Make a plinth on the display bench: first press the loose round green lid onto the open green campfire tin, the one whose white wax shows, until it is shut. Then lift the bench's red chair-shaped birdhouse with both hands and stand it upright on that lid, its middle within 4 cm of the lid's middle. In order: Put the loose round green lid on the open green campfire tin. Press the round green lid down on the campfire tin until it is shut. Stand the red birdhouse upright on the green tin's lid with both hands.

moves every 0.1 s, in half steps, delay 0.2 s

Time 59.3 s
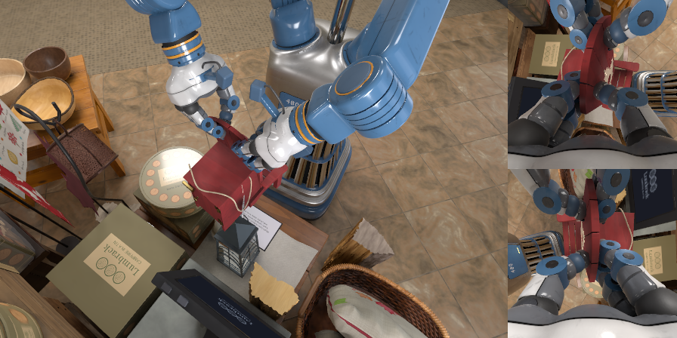C558 R482595338532589469427502432001t500487615i515511620m485510621e506542420 L497598326438575523544509589001t500512614i515489620m485488620e568547380

R410502556500508500500 L406500553499506503500
R410500556501508502500 L406498553498506501500
R412500555501508502500 L407500551498508501500
R414508555500508500500 L411508550501508502500
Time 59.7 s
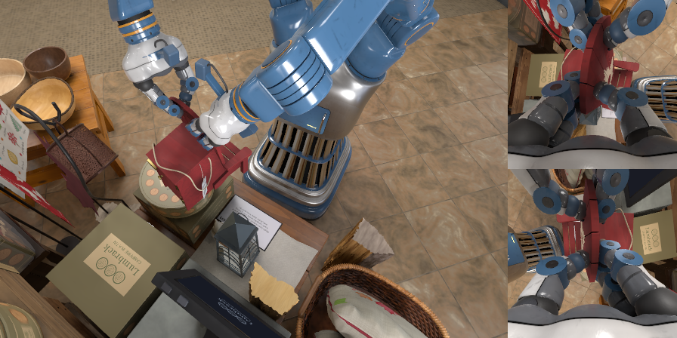C558 R462595350530589467423502436001t500487614i515511620m485510621e497542425 L476598338440575527549509586001t500512614i515489620m485488620e557553383

R422522548502508499500 L418520546501506502500
R442544536502506499500 L438546533
R466566521 L463566520498502501500t500489493i500519487
R487576510t500513491i500482488m500478486e494516487 L486574508
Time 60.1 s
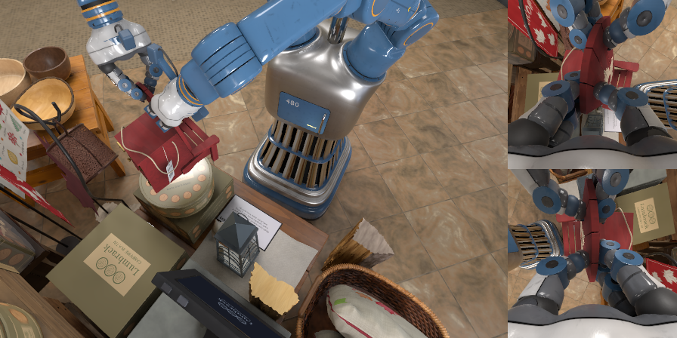C558 R444599361528590466420503441001t500487615i515511620m485510621e488545428 L457602348441575530554509584001t500512614i515489620m485488620e546565384

R499570503 L498570501
R503552501 L502550499
R503532501 L500530500
R501512502 L501512502
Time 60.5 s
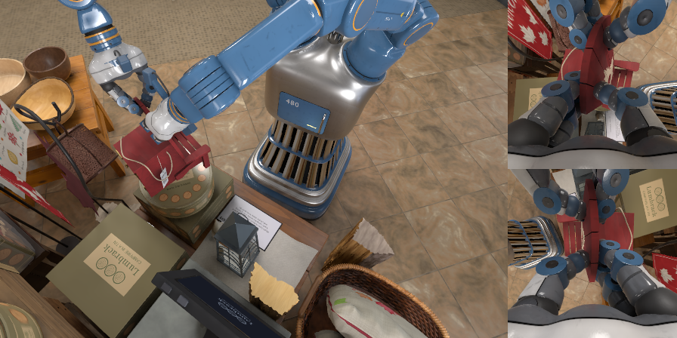C558 R441615363528590466419503441001t500487615i515511620m485510621e487548425 L454618349441575530555509583001t500512614i515489620m485488620e544569384

hold
hold
L500498500
hold
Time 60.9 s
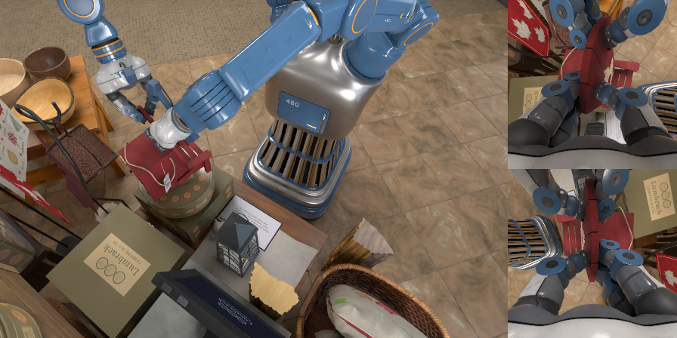C558 R441618363528590466419503441001t500487615i515510620m485510621e487548425 L454621349441575530555509583001t500512614i515489620m485488620e544569384

hold
hold
R503498501
hold
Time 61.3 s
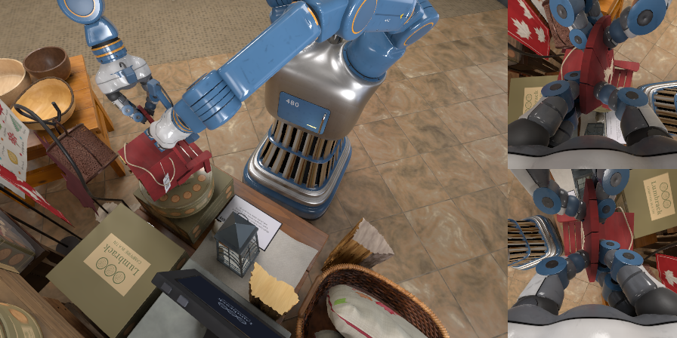C558 R441618363528590466419503441001t500487615i515511620m485510621e487548425 L454621349441575530555509583001t500512614i515489620m485488620e544569384

hold
Lt500489494i500520487m500522485
hold
R501508502 L501508502
R503518501t500513492m501478485 L501518502
R503524501 L498524501
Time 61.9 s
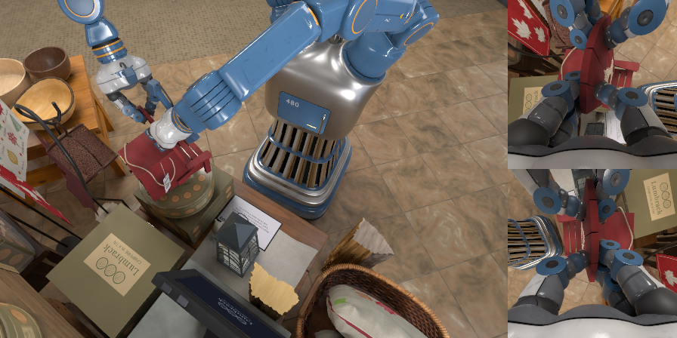C558 R441618363528590466419502441001t500487615i515511620m485510621e487548425 L454621349441575530555510583001t500512614i515489620m485488620e544569384

R501522502 L498524501
R501518502 L498518501
R503512501 L500510500
L500504500
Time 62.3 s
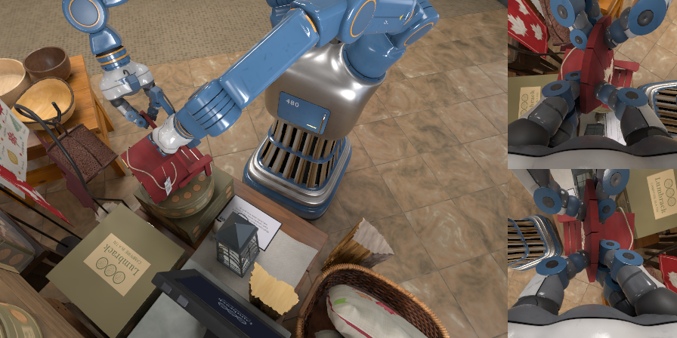C558 R441623363528590466419503441001t500487615i515511620m485510620e486550424 L454626349441575530555509583001t500512614i515489620m485488620e543571383

hold
hold
hold
R502502503500500500500t500509495i500486492m500482490 L499500503500500500500t500492495i500515490m500517489
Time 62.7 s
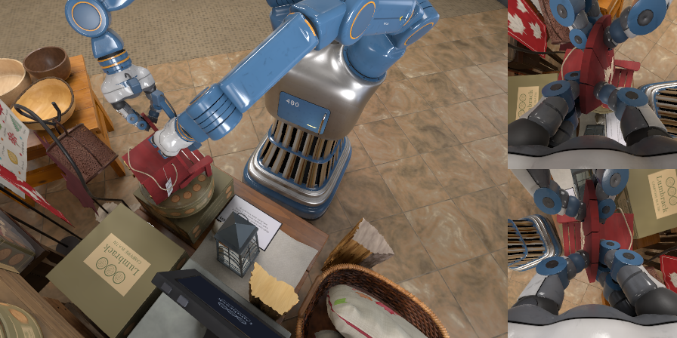C558 R441624363528590465419502441001t500487615i515511620m485510620e486550424 L454627349441575530555509583001t500512614i515489620m485488620e543571383

Rt500503498i500495497m500494497 Lt500497499i500506497m500506497
Rt500499500i500501499m500500499 Lt500501500i500499499m500499499
R503502501t500499500i500502497m500500497 Lt500502500i500498498m500496499
Rt500498500i500503498m500502497 Lt500503500i500496499m500498498
Rt500498500i500505500m500504498 L500500500t500503500i500497498m500496499
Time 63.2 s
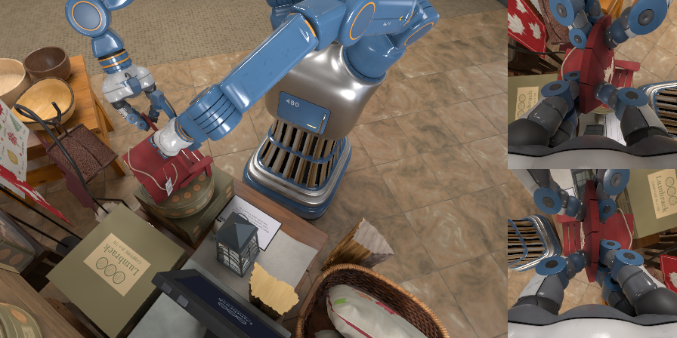C558 R441624363528590465419502441004t500485615i515512620m485511621e486550424 L454627350441575531555509583004t500513614i515487620m485486621e543571383

Rt500494500i500509500m500508497 L502500499t500506500i500493498m500492499
Rt500486500i500513500m500515498 Lt500514501i500487500m500487500
Rt500484501i500516500m500515498 Lt500517501i500486500m500487498
Rt500488501i500512499m500514500 Lt500513501i500488499
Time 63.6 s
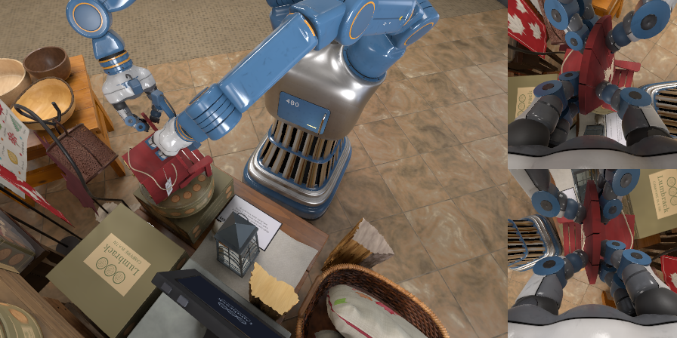C558 R442624363528590465419502441012t500482615i515517619m485515618e486550424 L454627350441575531555509583012t500517614i515483618m485482619e543571383

Ri500507499 Li500492499m500493499
hold
Lm500498500
Ri500501500 Li500499500
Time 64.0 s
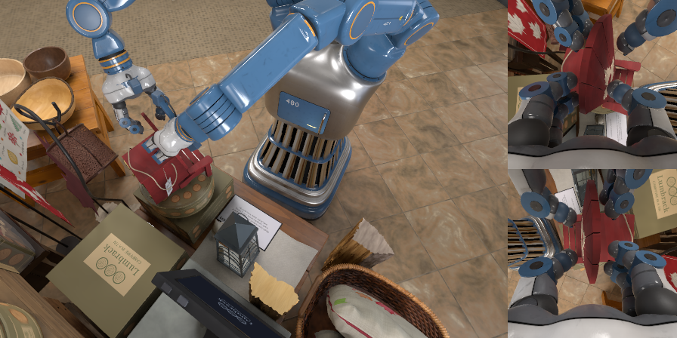C558 R441624363528590465419502441038t500469616i515529618m485529617e486550424 L454627349441575530555509583038t500531616i515471617m485471617e543571383

R498498501 L500498500
R497490502 L502490496
R493478504 L504478491
R488460507 L506460482
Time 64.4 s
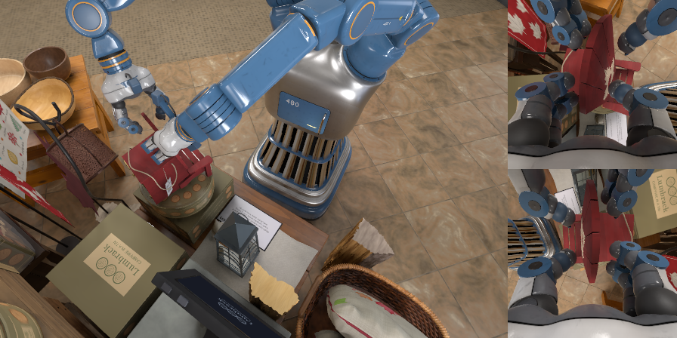C558 R441623363528590465419502441039t500468616i515530617m485530618e486550424 L454627349441575530555509583040t500532616i515469617m485470617e544571383

R480446510 L509446476
R476432515 L516434473
R475424520 L527430471
R479426523e495492515 L534432472
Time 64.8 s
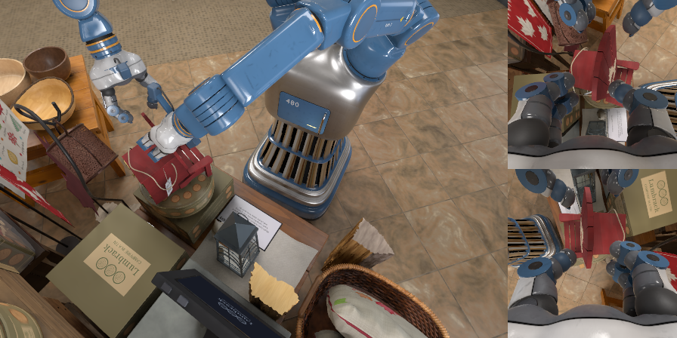C558 R437612365528590465419502441040t500468616i515530617m485531618e484548427 L457616344441575530555509583040t500532616i515469617m485470617e545572381

R480436522 L535440476
R486454516 L527458483
R490470511 L517472489
R496486505
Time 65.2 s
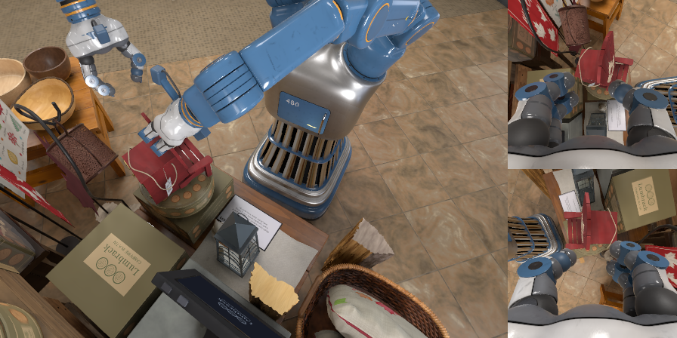C558 R433599369528590465419502441040t500468616i515530617m485531618e483547430 L464603339441575530555509583040t500532616i515469617m485470617e549569378

L502496499
R500500500
hold
hold
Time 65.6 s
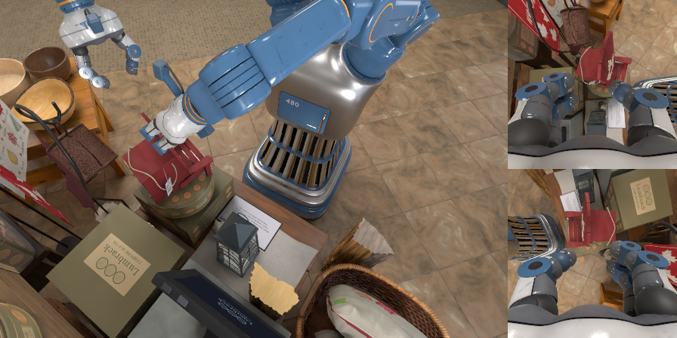C558 R432597370528590465419502441040t500468616i515530617m485531618e482547430 L464602338441575530555509583040t500532616i515469617m485470617e549570378

hold
hold
R500500500
hold
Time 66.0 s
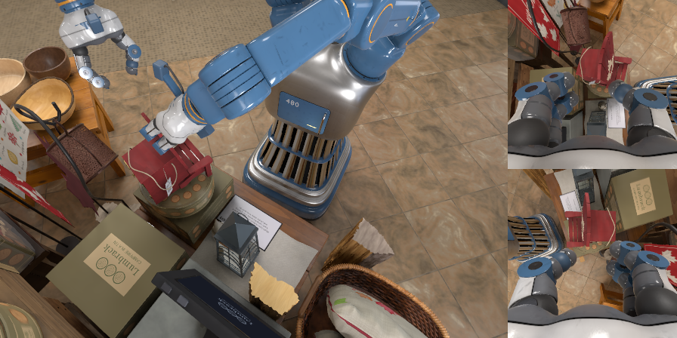C558 R432597370528590465419502441040t500468616i515530617m485531618e482547430 L464602338441575530555509583040t500532616i515469617m485470617e549570378

hold
hold
hold
hold
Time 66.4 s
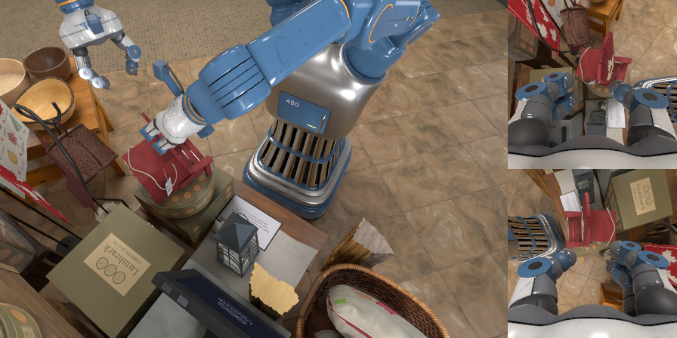C558 R432597370528590465419502441040t500468616i515530617m485531618e482547430 L464602338441575530555509583040t500532616i515469617m485470617e549570378

done
